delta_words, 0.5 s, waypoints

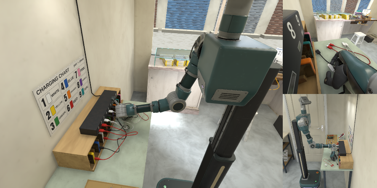R -107 733 862, -38 85 36, 69 1 72, 12, tips 17 27 107, 18 66 107, 6 43 75, -10 40 66, -21 39 60. Base. Camera 731, 2 54 84, 100 -3 0

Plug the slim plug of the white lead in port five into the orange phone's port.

R left 1 up 2 near 1 tipleft 1 close 1t500500500i499501502m500500500r500500501l500500500 B500500500
